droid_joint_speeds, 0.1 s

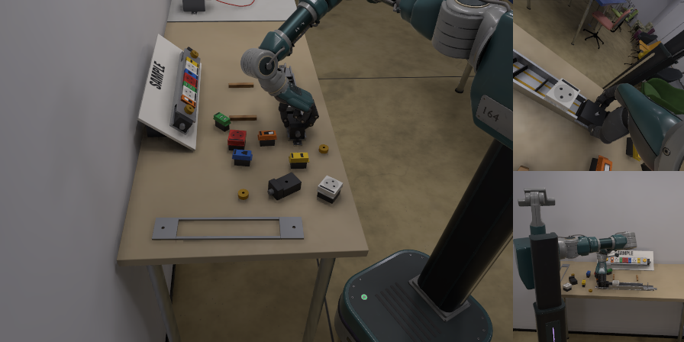R joints 85 93 -113 104 -75 94 34, 236 -435 35, -2 0 -100, -90 44 1, 34, tips 14 23 124, 23 72 125, 6 72 125, -10 43 56, -22 42 51. Torso joints 639. Base. Camera 790 294 744, -36 -61 -70, -87 49 2

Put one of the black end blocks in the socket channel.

[0.00, -0.01, 0.00, -0.02, 0.00, 0.00, -0.02, 0.80, 0.000, 0.000, 0.000, 0.000, 0.000, 0.000, 0.000, 0.000, 0.000, 0.000, 0.000, 0.000, 0.000, 0.000, 0.000, 0.000, 0.000, 0.000, 0.00]
